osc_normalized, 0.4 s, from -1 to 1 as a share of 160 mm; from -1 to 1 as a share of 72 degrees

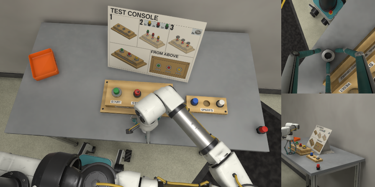R 294 -305 13, 0 0 -100, 97 24 0, 58, tips 0 -36 199, 31 18 199, -31 18 199. Base. Camera 116 -313 871, 37 7 -93, 17 -98 0

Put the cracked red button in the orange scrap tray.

[-0.001, -0.001, 0.130, 0.000, 0.000, 0.000, 0.33, 0.000, 0.000, 0.000, 0.000, 0.000, 0.000, 0.000, 0.000, 0.000, 0.000, 0.000, 0.000]
